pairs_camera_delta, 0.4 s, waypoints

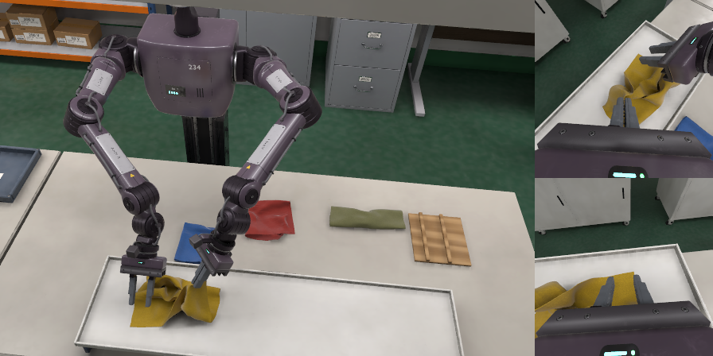R -340 329 1339, -10 99 0, -99 -10 6, 34. L -184 274 1316, -48 80 35, -51 -58 63, 2. Base. Camera 2130, 3 -69 -72

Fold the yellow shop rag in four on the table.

R: position x=-1 y=+10 z=+1 rotation rx=+0.6 ry=-1.0 rz=-1.0 | L: position x=+0 y=+0 z=+0 grip=-2 | base forward=+0 left=+0 turn_left=+0.0
